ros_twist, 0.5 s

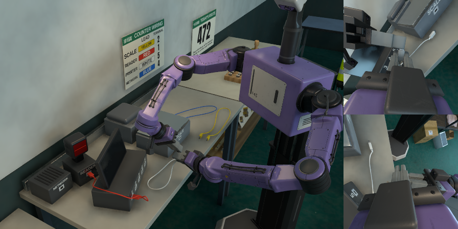R 487 -73 150, -63 9 -77, -48 74 48, 4. L 503 -46 131, 24 -92 -30, -63 9 -77, 16. Base. Camera 1018 903 992, -39 -76 -52, -89 45 1

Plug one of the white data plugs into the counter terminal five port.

right_twist: {linear: {x: 0.001, y: 0.000, z: 0.000}, angular: {x: 0.00, y: 0.00, z: 0.00}}
right_gripper: {position: 0.020}
left_twist: {linear: {x: 0.000, y: 0.000, z: 0.000}, angular: {x: 0.00, y: 0.00, z: 0.00}}
left_gripper: {position: 0.000}
cmd_vel: {linear: {x: 0.000, y: 0.000}, angular: {z: 0.000}}
